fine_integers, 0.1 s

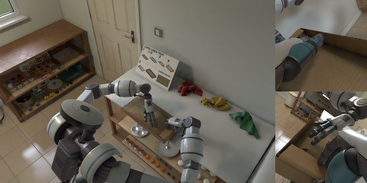R 688 -218 864, 1 18 -98, 1 98 18, 45, tips 22 28 153, 30 91 155, 6 96 154. L 690 17 809, -4 -7 -100, 46 89 -8, 35, tips 73 -128 92, 38 -177 119, 7 -189 126. Base. Camera -144 -809 2293, 47 53 -71, 71 -70 -6
68757,-21847,86422,222,31234,2778,4518,2226,2794,15289,3006,9128,15459,589,9574,15448,69045,1688,80858,-7339,-30343,1253,3519,7285,-12763,9173,3759,-17717,11918,657,-18926,12554,0,0,0

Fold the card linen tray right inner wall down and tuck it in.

68828,-21960,85628,293,31312,2608,3021,2525,5287,14687,2941,7127,14961,622,8175,15062,69232,-148,79362,-9232,-29580,1537,3511,7284,-12758,9179,3788,-17690,11933,645,-18910,12623,0,4,2
